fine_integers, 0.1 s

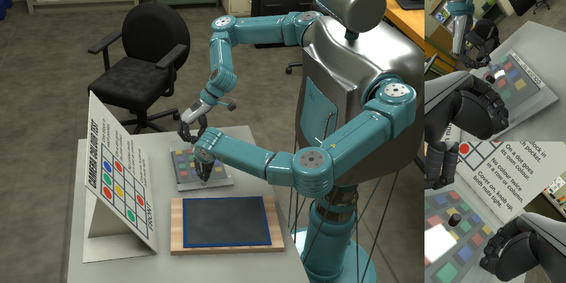R 491 -153 52, 0 2 -100, 100 2 0, 9, tips 20 32 123, 24 51 124, 9 62 125. L 510 30 52, 0 0 -100, -2 100 0, 15, tips 16 -32 124, 24 -63 126, 5 -61 125. Base. Camera 838 1112 1024, -25 -76 -60, -95 30 2
49116,-15267,5205,-21834,-22361,-175,906,2012,3235,12316,2415,5122,12401,943,6162,12454,51018,2971,5207,-351,31368,-64,1464,1563,-3247,12362,2429,-6327,12569,500,-6093,12504,0,0,0

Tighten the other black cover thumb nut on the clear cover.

49123,-15510,5304,-23245,-21064,-101,33,1812,5736,11316,2115,4222,11901,547,4322,11502,50912,3024,5199,1154,31351,-67,2,1032,-5933,11171,2065,-4285,11772,548,-5032,12050,-3,17,-2
